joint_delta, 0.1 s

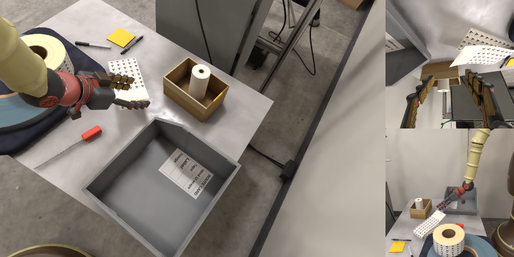R joints -18 57 49 62 40 -39 -9, 717 105 590, 71 -20 -67, 27 96 0, 80. Torso joints 232. Camera 407 -223 1200, 45 18 -87, 55 -83 11

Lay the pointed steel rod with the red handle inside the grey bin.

R465471506544540531499500
